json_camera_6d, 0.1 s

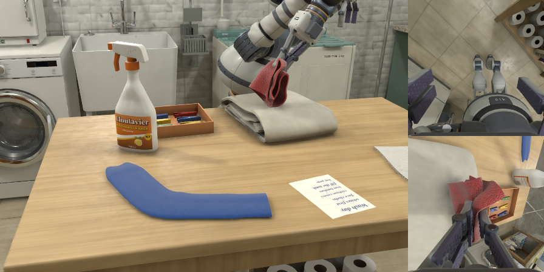R 210 -197 1156, -57 81 12, -75 -46 -47, 8. L 553 -434 1644, 0 92 39, -56 32 -76, 120. Camera 1296, 0 -92 -39
{"right": {"position": [0.210, -0.197, 1.156], "rotation": [0.330, 0.360, -0.873, -0.750, -0.462, -0.474], "gripper": 0.008}, "left": {"position": [0.553, -0.434, 1.644], "rotation": [0.828, 0.214, -0.518, -0.560, 0.321, -0.764], "gripper": 0.120}}

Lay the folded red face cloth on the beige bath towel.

{"right": {"position": [0.222, -0.178, 1.178], "rotation": [0.326, 0.366, -0.872, -0.812, -0.363, -0.456], "gripper": 0.005}, "left": {"position": [0.554, -0.434, 1.644], "rotation": [0.828, 0.214, -0.518, -0.560, 0.320, -0.764], "gripper": 0.120}}
